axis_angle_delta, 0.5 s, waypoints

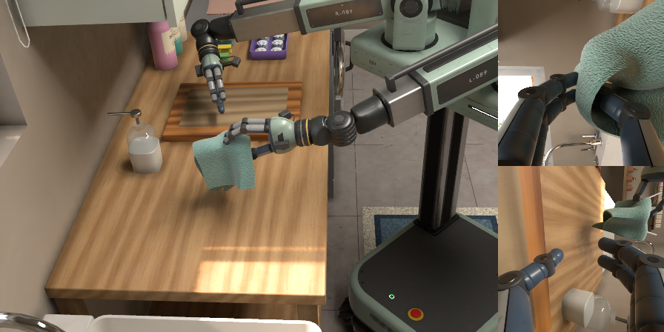R 512 -436 109, 43 80 -41, 27 32 91, 40, tips 0 -29 145, 12 28 147, -12 28 147. L 665 -167 202, 69 -71 -14, -10 9 -99, 4, tips 0 13 147, 12 -8 148, -12 -8 148. Camera 1302 800 1051, -45 -64 -62, -77 63 -9

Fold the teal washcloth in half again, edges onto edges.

right position: 0.0 0.1 0.0; gripper: 4.1; thumb: 0.0 0.0 0.0; index: 0.0 0.1 0.0; middle: 0.0 0.0 0.0
left position: 2.0 1.9 0.3; rotation: -0.58 -0.80 -0.15 3.5; gripper: 0.0; thumb: 0.0 -1.3 -0.5; index: 0.0 1.1 -0.4; middle: 0.0 0.9 -0.4
